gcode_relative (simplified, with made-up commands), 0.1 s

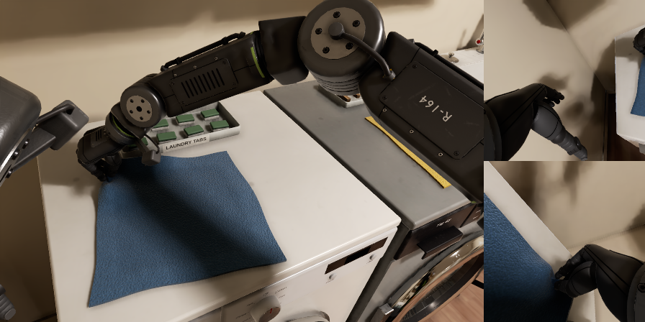R 692 -344 37, 16 -25 -95, 85 53 0, 1, tips 12 28 105, 19 43 106, 2 40 106, -11 39 102, -23 40 92. L 568 -20 232, 0 0 -100, -100 0 0, 81, tips 13 10 103, 18 -89 104, 3 -90 105, -11 -90 102, -24 -88 86. Camera 332 55 485, 19 -75 -63, -95 -30 7

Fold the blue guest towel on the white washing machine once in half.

T1 G91 G1 X-3.3 Y-2.4 Z9.8 A0.4 B0.5 C0.0 S0.0
